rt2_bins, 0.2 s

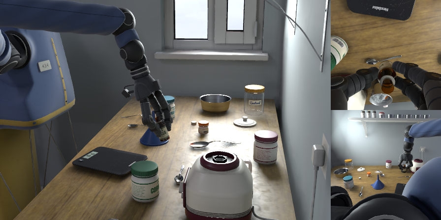R 775 -362 154, 34 -2 -94, 9 100 2, 22, tips 0 -24 176, 15 21 178, -15 21 178. Base. Camera 1187 -1564 618, -30 91 -30, 95 31 -2

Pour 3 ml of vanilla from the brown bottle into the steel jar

0 165 124 127 127 106 131 243 128 128 128 128 128 128 128 128 128 128 128 128
